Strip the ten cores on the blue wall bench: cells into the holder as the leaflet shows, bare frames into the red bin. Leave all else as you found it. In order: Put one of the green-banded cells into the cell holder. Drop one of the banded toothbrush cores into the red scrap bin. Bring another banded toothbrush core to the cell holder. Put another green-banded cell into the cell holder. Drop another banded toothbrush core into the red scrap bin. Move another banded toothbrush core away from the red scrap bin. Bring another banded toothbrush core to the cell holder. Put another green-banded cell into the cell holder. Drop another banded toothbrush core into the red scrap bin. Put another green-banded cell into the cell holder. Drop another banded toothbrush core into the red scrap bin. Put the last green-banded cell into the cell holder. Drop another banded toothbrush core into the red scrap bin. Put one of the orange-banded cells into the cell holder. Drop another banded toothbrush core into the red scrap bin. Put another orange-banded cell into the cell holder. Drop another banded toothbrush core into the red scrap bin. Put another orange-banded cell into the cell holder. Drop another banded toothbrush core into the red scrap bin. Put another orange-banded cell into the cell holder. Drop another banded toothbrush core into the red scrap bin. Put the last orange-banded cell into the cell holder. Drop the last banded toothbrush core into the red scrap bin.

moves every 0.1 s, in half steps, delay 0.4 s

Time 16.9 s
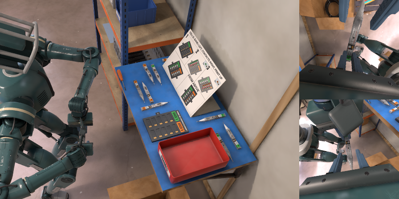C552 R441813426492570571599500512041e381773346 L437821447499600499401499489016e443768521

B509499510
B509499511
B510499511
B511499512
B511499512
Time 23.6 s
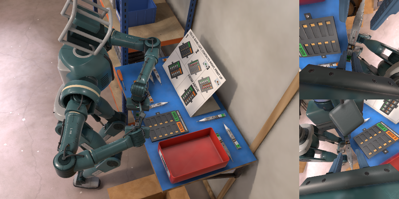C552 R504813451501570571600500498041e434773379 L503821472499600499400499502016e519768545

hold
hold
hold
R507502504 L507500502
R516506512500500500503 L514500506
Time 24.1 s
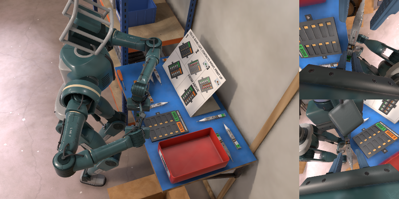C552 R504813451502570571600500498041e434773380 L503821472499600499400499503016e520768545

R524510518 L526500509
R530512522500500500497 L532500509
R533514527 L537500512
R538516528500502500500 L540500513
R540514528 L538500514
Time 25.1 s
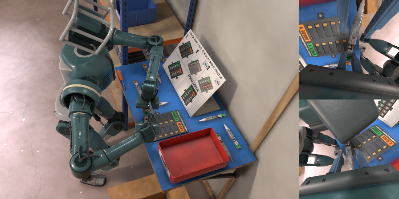C552 R517818460502570571600500497040e452779381 L516821477499600499400499503016e522769551

R538516528 L540498513
R537514526499500498497 L539500511
R537512524499500498500 L537502512
R532510524 L533500513e502494512
R527510519 L526500511
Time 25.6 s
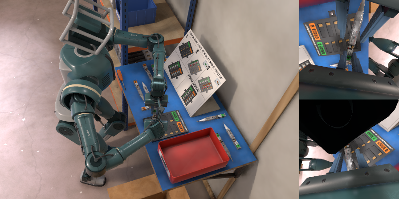C552 R528823468502570571600500497037e465783385 L527821480498600499400498504016e523769555

R519508513 L519498507
R511504507 L509500503
hold
R500500500 L500500500
L500500500500502500500
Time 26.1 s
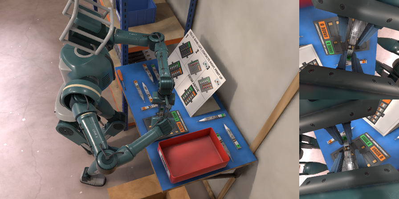C552 R536825473502570571600500497036e473786389 L535821483499600499400499504016e523769557

hold
hold
R498500499500500500492
R496498499500500500464
hold
hold
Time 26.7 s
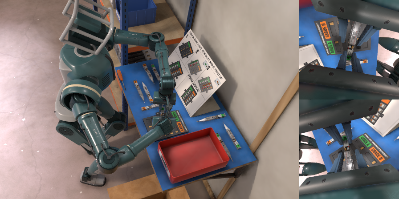C552 R536826474503570571600500497036e474786389 L535821483499600499400499505016e523769557

R500500500
hold
hold
hold
hold
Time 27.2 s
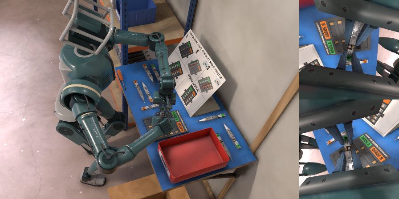C552 R536825474503570571600500496020e473786389 L535821483499600499400499504016e523769557

hold
hold
L500498500
hold
L502496499
L502494499
L500492500
L500492500
L500492500
L499492498
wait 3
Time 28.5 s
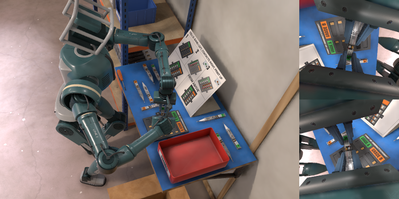C552 R536825474503570572600499496020e473786389 L535820483499600500400499505016e523769557

L500494500
L500492500
L502490499
L502490499
L500490500
L500490500
L502488499
L501490498
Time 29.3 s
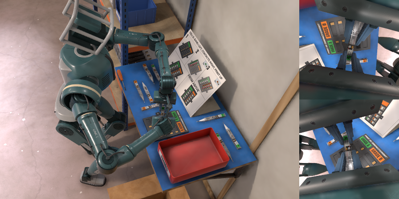C552 R536824474503569572600499496020e473786389 L535820483499600500400499505016e523768557

hold
hold
L500492500
hold
L500494500
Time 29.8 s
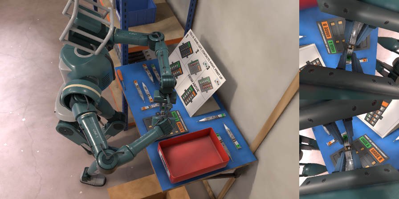C552 R536824474503569572600499496020e473786389 L535819483498600500400498505016e523768557

L500496500
L500500500
L500502500
L500506500
L500506500
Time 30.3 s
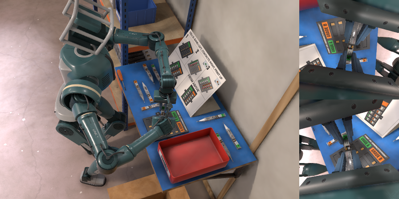C552 R536824474503569572600499496020e473786389 L535818483499600499400499505016e523768557

L501506502
hold
L502504501
hold
hold
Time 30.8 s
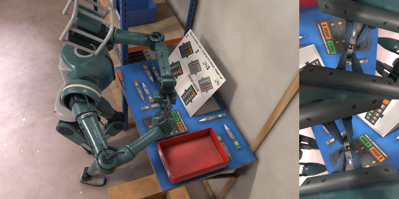C552 R536825474503570571600499496020e473786389 L535820483498600499400498505016e523769557

hold
R498498501500500500514
R498498501500500500508
hold
hold
R498498501500498500500
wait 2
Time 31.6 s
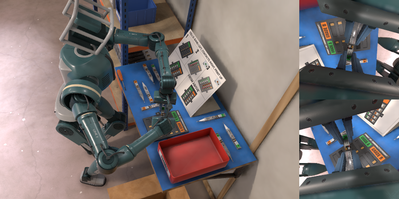C552 R536826474504570571600500495020e473786389 L535820483498600499400498505016e523769557

hold
R501500502
R501500504504500501500
R500498508508500500500
R502498512512500498500
R503500516515500500500
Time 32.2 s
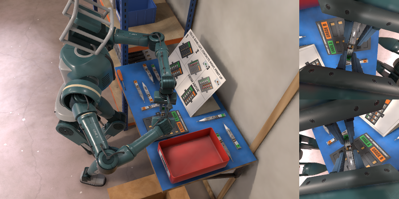C552 R536825474503570571600500496028e473786389 L536820483499600499400499505016e523769557

R501502516515500500500
R500500515512500498500
R499500511510500499500e498502501
R500500506506500500500
hold
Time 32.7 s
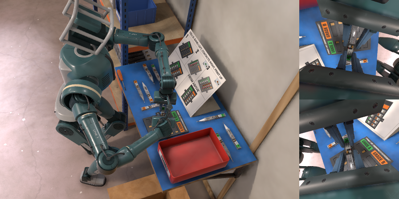C552 R536825477503563578600500496028e473788389 L536820483499600499400499505016e523769557

hold
R500500500
hold
R500500500500500500503
R502500499
R502500499500500500472
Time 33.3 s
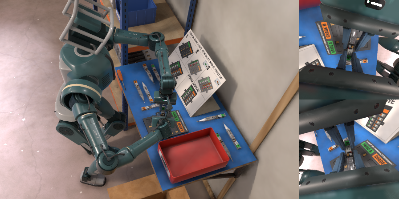C552 R536825479503558581600500496028e473789390 L536820483499600499400499505016e523769557

R502500499
hold
hold
hold
hold
hold
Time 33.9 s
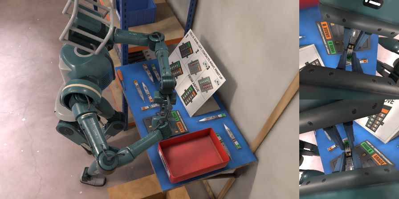C552 R536825479503558581600500496020e473789390 L536820483499600499400499505016e523768557

hold
L500500500500500500514
L500500500500500500506
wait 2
L500500500502500499500
L498500501504500499500
L498502499508500500500
L499504498511500501500
L499504498513500500500
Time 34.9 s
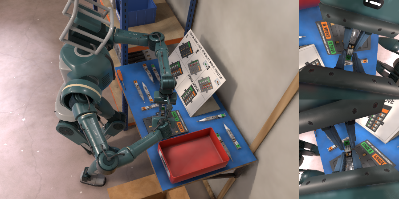C552 R536825479503558581600500496020e473789390 L536820483499600499400499505022e523768557

L500504500510500499500
L500502500506500498500
hold
hold
L499500498500500500478
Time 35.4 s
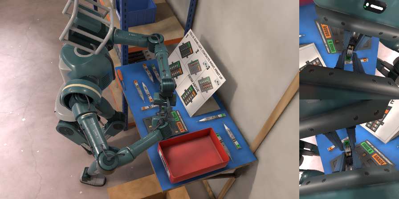C552 R536825479503558581600500496020e473789390 L535821483499600508400498504022e522768551

hold
L500500500
hold
hold
hold
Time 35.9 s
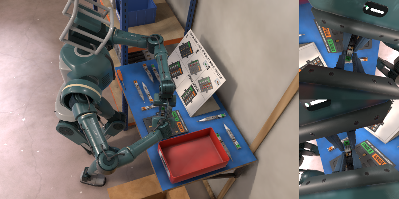C552 R536825479503558581600500496020e473789390 L536821483499600510400499504016e522768551

hold
L500496500
L500494500
L500492500
L500490500
L499490498
L498490499
L498488499
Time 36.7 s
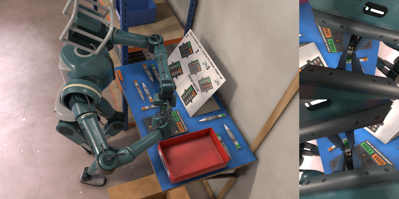C552 R536825479503558581600499496020e473789390 L536820483499600510400499504015e522767551

L499486498
L499486498
L500494500
L500496500
L499496498
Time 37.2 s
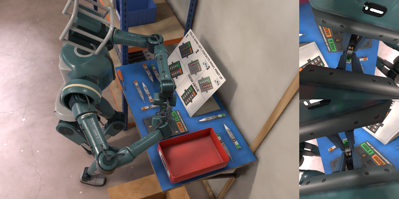C552 R536825479503558581600500496020e473789390 L535818483499600509400499504015e522766551

L499496498
L500496500
hold
hold
L500500500
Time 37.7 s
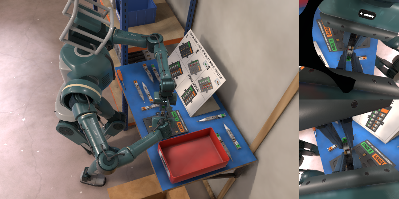C552 R536825479503558581600500496020e473789390 L535817482499600510400499504015e522766550

hold
R500498492 L500498500
R499496475496502501500 L500496500
R501494456492504500500 L500494500
R502492439490504501500 L498492499
R507494429488506502500 L500492500
R515498426488510502500 L502494501500496500500
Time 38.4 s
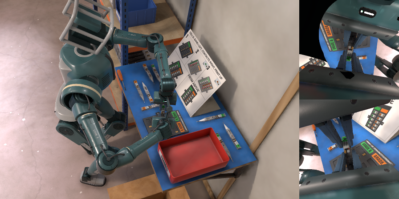C552 R536825476503559581600500496020e472789389 L535816482499600510400499504015e522765550

R533500436490516501500 L507502504498492501500
R554498450492526502500 L512512507496490501500
R565498461495532504500 L516518505496488499500
R570500464494532502500 L516522505496486499500
R570500462494532502500 L514522506498486499500
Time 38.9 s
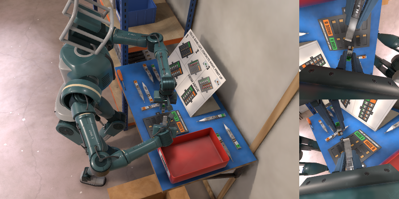C552 R540824459510567574599500487020e466785386 L536815483499600509400499501015e522765551

R565500461494532502500 L514520506498486499500
R565500459494534502500e519490507 L514520506496486499500
R564502462496534501500e521490508 L514520506496486499500e504506511
R566502463496534501500 L517522507496486499500
R565502461494532502500 L517520507496488499500
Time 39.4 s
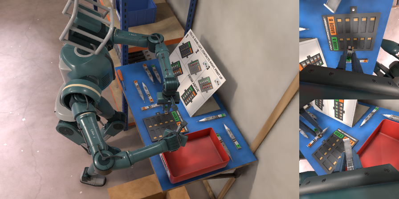C552 R556824449526570566592502462020e470785387 L539820484499600506400499490015e523768553

R565502461495532504500 L517522507496488499500
R565504461495532504500 L515520508498486499500
R565504461494534502500 L515520508496486499500
R565504459494534502500 L514520506496486499500
R555514460495532504500 L510522505498490501500
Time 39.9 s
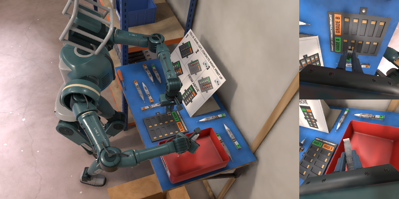C552 R576824437544574551575501434020e478783391 L544826486499600501403499477015e523771557

R539534463494532508500 L505524503
R527548467493530511500 L502524499
R522548470493526511500 L499524498
R520540475495522510500 L499522498
R515532481496518507500 L502518499
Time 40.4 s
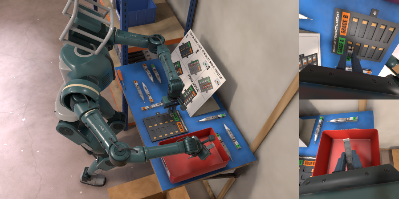C552 R590828427553578533552501414020e487782397 L547832488499600499405499468015e524775558

R509520489497512505500 L502512499
hold
R500500500498502501500
hold
hold
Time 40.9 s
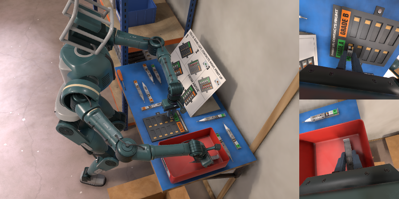C552 R595838421552583519535500406020e492784402 L547837488499600499405499468015e524778558

hold
R500500500500500500514 L500502500
L500506500
L500508500
L500508500
L500508500
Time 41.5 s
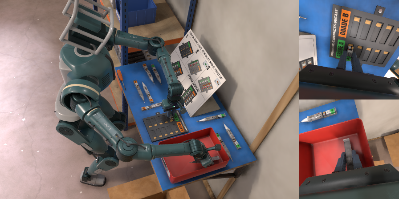C552 R595838421552584518534500406020e492784403 L547837487499600499405499468015e524778558

L500510500
L500508500
L500504500
L500504500
L500504500
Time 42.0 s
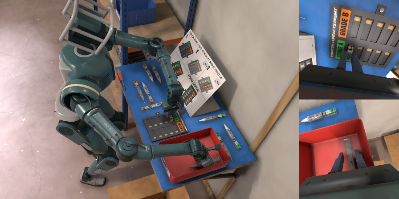C552 R595838421552584518534500406034e492784403 L547839487499600499405499468015e524779558

L502504499
L502504499
L500504500
L498504501
hold
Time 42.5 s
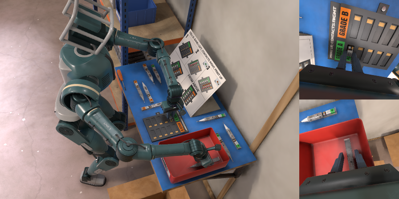C552 R595838421552584518534500406034e492784403 L547841487499600499405499468015e523780558

L500500500
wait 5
L500500500500500500515
L500500500500500500508
hold
hold
hold
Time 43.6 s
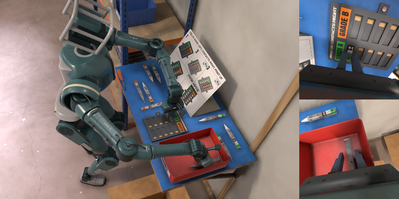C552 R595838421552584518534500406034e492784403 L547841487499600499405499468016e523780558

hold
R496484499 L498494501
R493466498 L496486501
R488446495 L498476501
R485436498 L498470501
R485436511501500498500 L494464502
R489448533502500493500 L491462505500502500500
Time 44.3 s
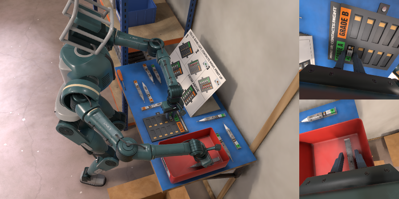C552 R595836421552584518534500406034e491782401 L547840488499600499405499468023e524779558

R497470559505502488500 L488462508500506500500
R504488580505504484500 L483462512500510500505
R501496592507504481500 L479460515500510500500
R498492595507502481500 L479460515500510500500
R498492590507502481500 L479462515501510502500
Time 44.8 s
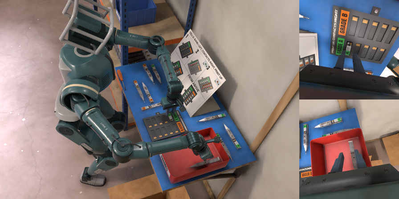C552 R591822423554582519534499406034e488777398 L546832488499600499405499468023e524776559

R500496588507502481500 L481464514501510502500
R498504589505502488500e521508521 L481468518500510500500e501478523
R496508589503500495500e530506529 L478472523500510500500e500478527
R491514588501500498500e533508534 L476474524500510500500
R489518587 L474478525501510502504
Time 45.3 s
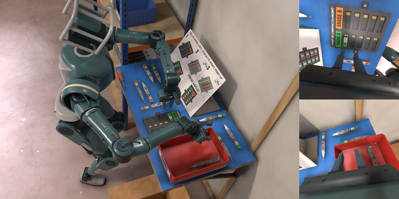C552 R591819448568570521530499405034e490779399 L540821492499600499403499478028e525770565

R488514585 L473476523500512500500
R490518585 L475480522500512500500
R503536558 L486486515
R515556527500500500503 L494494506501502502500
R515558508
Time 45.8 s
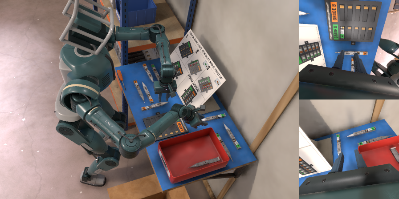C552 R589822472572566522530500405034e498782409 L534814498499600499401499487032e524766573

R511544503
R507522502e502504508 L500500500500500500503
R502508499500500500503
R500498500500500500495 L500502500500500500495
L500502500
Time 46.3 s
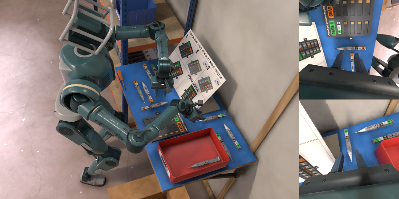C552 R591833483571566522530500405034e502789416 L531811500498600499400498492032e524765574

hold
hold
hold
R502502499
R504504501
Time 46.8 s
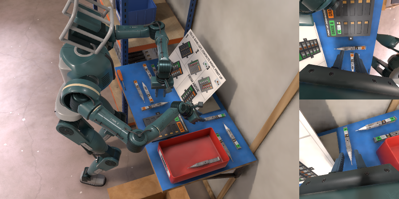C552 R592835483571567522530500405032e502788416 L531811500498600499400498492030e524764575

R507506502501500498500
R507508502
R509508501
R509508503499500498500
R507508504
R507506502501500498500
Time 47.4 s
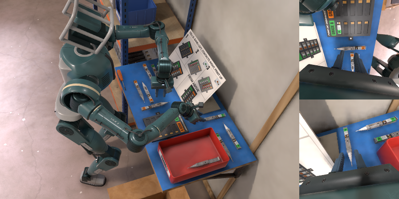C552 R593836483572566522530500405032e502789417 L531811500498600499400498492030e524764575

R509506501
R509506501501500498503
R507506502
R507508502499500498496
R507508502501498498500
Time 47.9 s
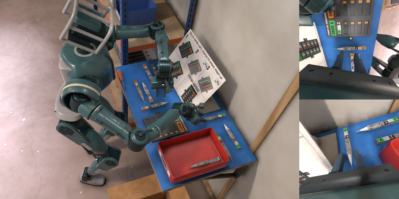C552 R595838484573564523530500405032e503791419 L531811500498600499400498492030e524764574

R507508502
R509508501501500498500
R509508503
R507508504499500498500
R507506504499500498500
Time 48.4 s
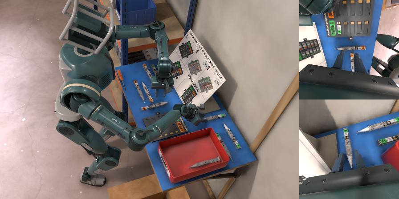C552 R597840484574563524531500405031e503792420 L531811500498600499400498492030e524764574

R507506504501500498500
R507504502
hold
hold
R500500500500500500469
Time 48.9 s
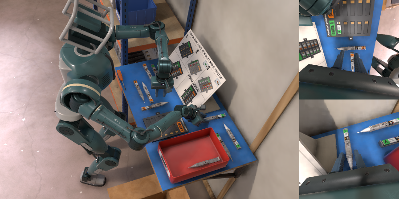C552 R599842485575562524531500405031e504794422 L531811500498600499400498492030e524764574

hold
hold
hold
hold
hold
R491490497
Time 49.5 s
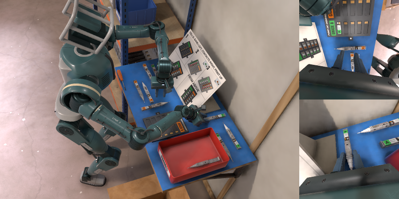C552 R600842485575561524530500405020e504794423 L531811500498600499400498492030e524764575

R479478494
R469462487
R459454483
R447454478500498500500e473474447
R440462474500494500500e466474443
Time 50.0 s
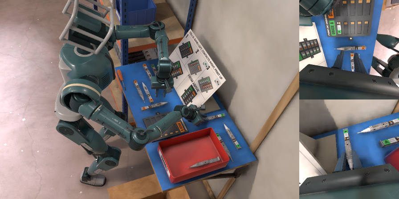C552 R598841485575561524530500405019e504794422 L531811501498600499400498492030e524764575

R437468471500490500500e460478443
R435472472500488500500e453478443
R433474472501488502500
R432474470501488502500
R432472469500488500500
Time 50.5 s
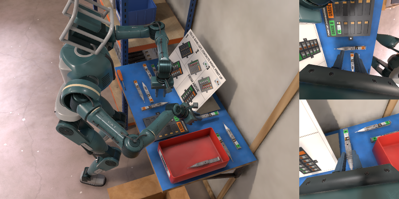C552 R583829479575561527534500406019e495788407 L531811500498600499400498492030e524765574

R434472470500486500500
R445480479500478500500 L503500495
R460490487500472500500 L507502489500502500500
R470498492501468502500 L510504484500504500500
R475500493500466500500 L509502481500504500500
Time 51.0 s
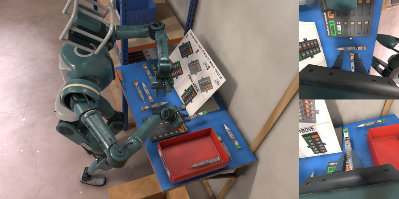C552 R566822471571561535544500410019e481782393 L531811500498600499400498492030e524765575

R475500493500466500500 L508502479500504500500
R475498493500466500500 L508504479500504500500
R475500493500466500500 L509506481500504500500
R474500491500464500500 L509508483500504500500
R474500489500464500500 L509506483499504498500
